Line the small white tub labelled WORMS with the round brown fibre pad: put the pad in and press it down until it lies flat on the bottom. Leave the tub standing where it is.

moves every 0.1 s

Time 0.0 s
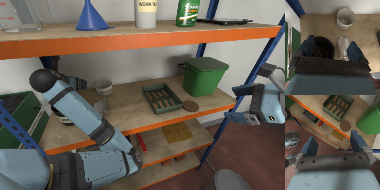C536 R570563321450557565554461575094e635600226 L419571367491557582600505508094e485619303

hold
L500502507499502501500
L500505518497505503500
L504508529495508505500
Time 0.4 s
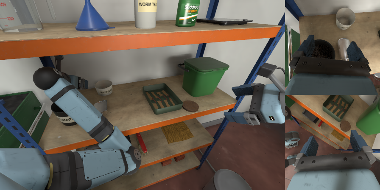C536 R570563321450557565554461575094e635600226 L419573372493559580600508502094e483619305

L509511536493511507500e486503509
L518511534493513508500e488503506
L528510528494514507500e496501502
L539507518495515505500e505501496
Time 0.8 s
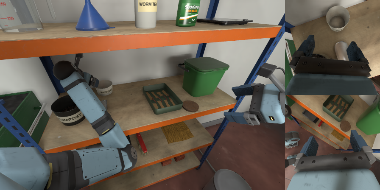C536 R570563321450557565554461575094e636600226 L429577386502567574596519481094e479620307

L548505508495515504500e512500489
L552503499496513504500e512503483
L552502492498511503488e502511480
L551502488499511502500e499513479
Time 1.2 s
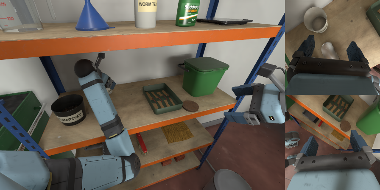C536 R570563321450557565554461575094e635600226 L452579385511571570590523462092e482622300

L550501486499510501477e495513480
L550500484499510501500e488515483
L549501483500510502488e478518488
L549502483500509502500e483515488
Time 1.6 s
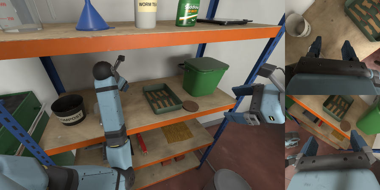C536 R570563321450557565554461575094e635600226 L474579377519572567582526449059e477629293

L549502483500509502489e487510491
L550501483501510502500e491508492
L549502483502510502488e496505492
L549503484502511503500e499504493
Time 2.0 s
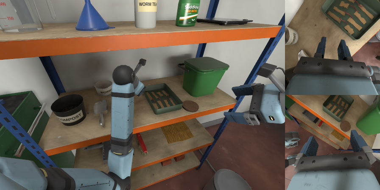C536 R570563321450557565554461575094e635600226 L496580369525572565573530439036e473632289

L550503484502511504488e496503498
L550505486502511505500e498501499
L550506488503512506489e503499497
L551507489504513506500e505498497
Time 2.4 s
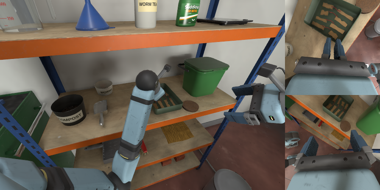C536 R570563321450557565554461575094e635600226 L518582363530572563558539428013e473633288

L550508491504514507487e505498500
L547509495505515508500e504497504
L544510499505515509500e502496507
L540511502506514509500e501495510
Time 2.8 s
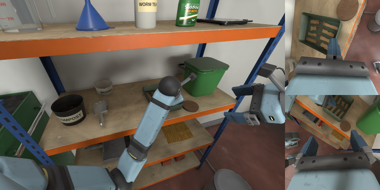C536 R570563321450557565554461575094e635600226 L539587361534571561535551422000e475631289

L536511504506514509500e500495512
L533512507506514510500e499495515
L530512509506514510500e499493516
L526513511506513510500e497493517
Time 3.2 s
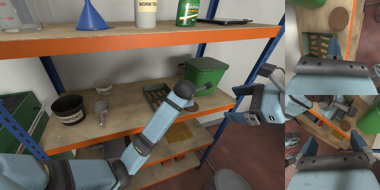C536 R570563321450557565554461575094e635600226 L553592364535571561510562422000e475629295

L523512513506513510500
L522513515506513510500
L520513517506513510500
L517514518507513511500
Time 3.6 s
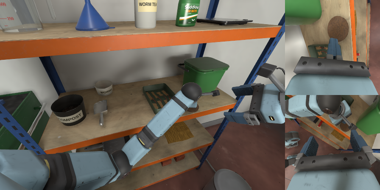C536 R570563321450557565554461575094e635600226 L562599370536571561484568429000e474625303

L515513519507512511500
L512511517505510509500
L508508513503507506500
L504504508502505503500e496495510
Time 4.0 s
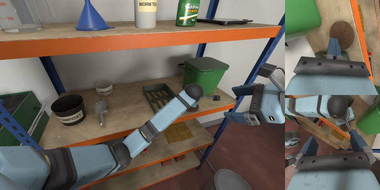C536 R570563321450557565554461575094e635600226 L567603377535571561467570437000e474621309

L502502504501503502500
L501501502501501501500
hold
hold
L500501501
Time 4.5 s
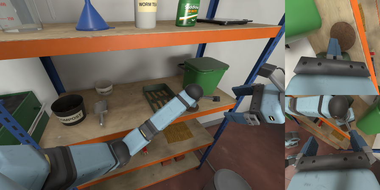C536 R570563321450557565554461575094e635600226 L568604377535571561465570438000e473621311

L504506505498499501500
L507512509496498502500
L508516509497497502500
L506518507497498501500
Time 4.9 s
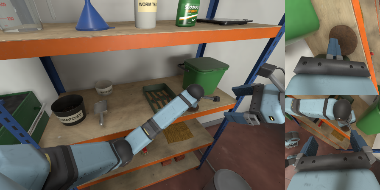C536 R570563321450557565554461575094e635600226 L570608380531574559465567435000e476619311

L504515504498499501500
L502511501
L502506495
L503505490
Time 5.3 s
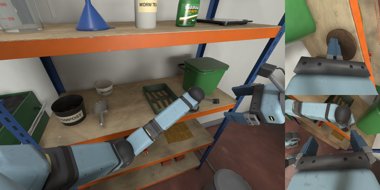C536 R570563321450557566554461575094e636600226 L572612381531575559465566434000e477619311

L505505485
L506506481
L505505483e501505494
L504504488e500503497
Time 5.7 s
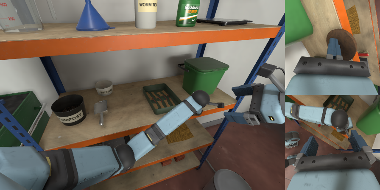C536 R570563321450557566554461575094e636600227 L574612374531575559465566434000e478621308

L502497494e502499499
L501490497500499500500e503497501
L499484496505497497500
L498485493510496495514
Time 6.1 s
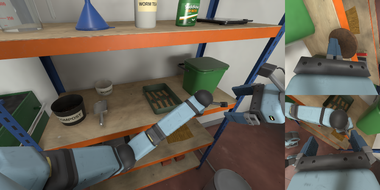C536 R570563321450557565554461575094e635600226 L574608371530573562468569435000e478621307

L497488490513495495507
L496491487514494494517
L495494484515493494500
L494496483516493494526
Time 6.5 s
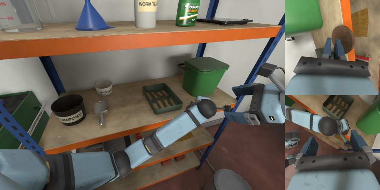C536 R570563321450557565554461575094e635600226 L572604365530555578480583449017e474626302

L494498482516494494500e486512491
L494501483516494495510e486510492
L495504484516493496500e488509491
L495506485515494496500
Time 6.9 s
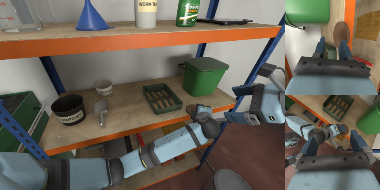C536 R570563321450557565554461575094e636600226 L570604358525532591492595469040e468631298

L496507489511495497500
L498507494508496499500
L500505497505498499500
L499502499
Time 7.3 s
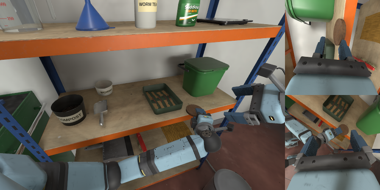C536 R570563321450557565554461575094e635600226 L568607354521518596496598482040e466633296

L499501499501500500500
hold
hold
hold
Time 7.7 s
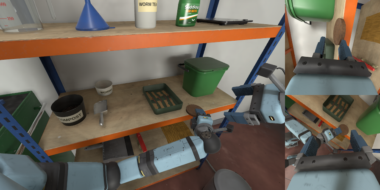C536 R570563321450557565554461575094e635600226 L568607354521517596496599483040e465633296

L501504500503500499500
L501509500506500499500
L500514501509500499500
L500516503510500498500
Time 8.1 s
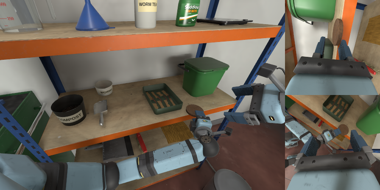C536 R570563321450557565554461575094e635600226 L568611354521509597498600492040e463634296

L502514509508500498500
L503508514505500499500e499495510
L503504515e501495511
L502501513e502496507
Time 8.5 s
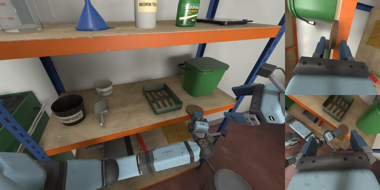C536 R570563321450557565554461575094e635600226 L569615359521500598500600500040e462632299

L501500507e502498503
L501500502
hold
L500500500500500500460
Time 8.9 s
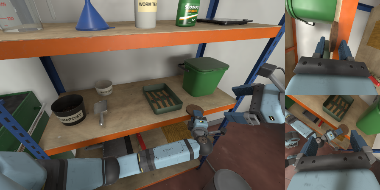C536 R570563321450557565554461575094e635600226 L570615361521500598500600500040e463632300

hold
hold
hold
hold
hold
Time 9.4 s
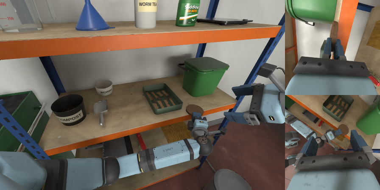C536 R570563321450557565554461575094e635600226 L570615361521500598500600500011e463632300

L500497500
L500491500
L500487500
L500486500
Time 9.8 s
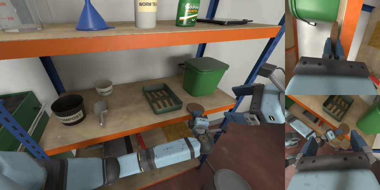C536 R570563321450557565554461575094e635600226 L570611361521500598500600500011e463631300

L500489500
hold
L500499500
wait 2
R500498500 L500498500
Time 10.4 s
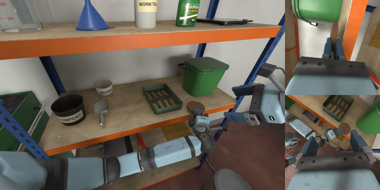C536 R570563321450557565554461575094e635600226 L570609361521500598500600500011e464631301

R500493500e500493500 L500493500e500492502
R500486500e500485499 L500486500e500483502
R500479500e500479500 L500479500e500479501
R500475499e501477503 L500475500e501479500
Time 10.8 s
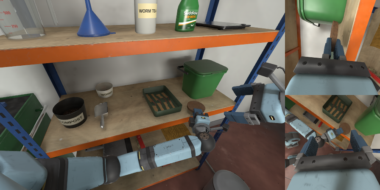C536 R570562321450557565554461575094e636600226 L570608361521500598500600500011e464631301

R500475500e500478503 L500476500e501480500
R500479500e500480501 L500479500e500480500
R500482500e500481499 L500481500e500480500
R500481500e500480500 L500481500e500480500
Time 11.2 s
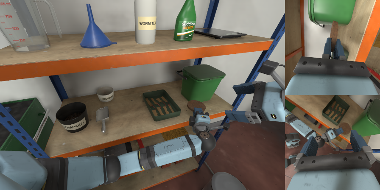C536 R570561321450557565554461575094e636599227 L570607361521500598500600500011e464631301

R500480500e500480500 L500481500e500480500
R500480500e500480500 L500481500e500480500
R500481500e500480500 L500480500e500480500
R500484500e500482498 L500484500e499481499
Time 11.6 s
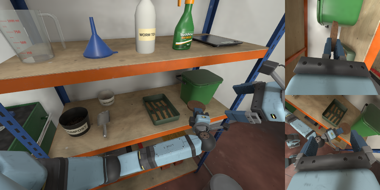C536 R570561321450557565554461575094e636599227 L570607361521500598500600500011e464631301

R500490500e499488497 L500491500e499485499
L500497500
hold
hold
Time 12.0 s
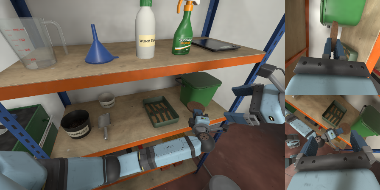C536 R570563321450557565554461575094e635600226 L570609361521500598500600500011e464631301

hold
hold
L489497505499497500500
L476495512497493500500
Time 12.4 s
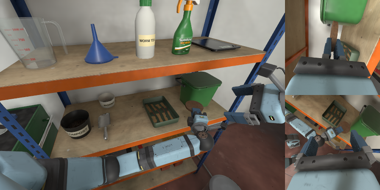C536 R570563321450557565554461575094e635600226 L566608363518502598500600498011e463631301

L466494517496489500500e491502501
L461492519495486500500e493501502
L461492518495484500500e497501501
L464493516495482500500e502500500
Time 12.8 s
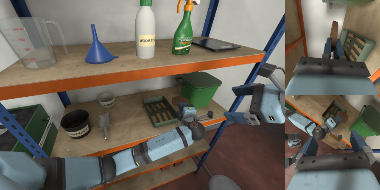C536 R570563321450557565554461575094e635600226 L550605371496509600501600491011e460632301

L467493515495482500500
L469493514496482499500
L470494512496482499500
L472495510496482499500
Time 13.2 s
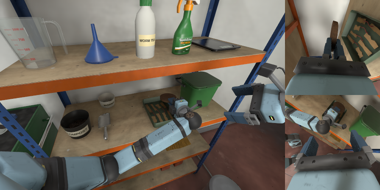C536 R570563321450557565554461575094e635600226 L536602377470516594505599485011e462631301

L473494510497482499500e513497498
L474495510497482499500e517497492
L475495509497482498500e521497489
L476495507497483498500e521496490
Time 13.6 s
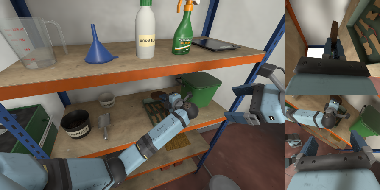C536 R570563321450557565554461575094e635600226 L524600382446522581512598482011e469630298

L476496508497483498500e517494496
L476496508497482497500e517492499
L476497508497482497500e519492498
L476497507497483497500e514492503
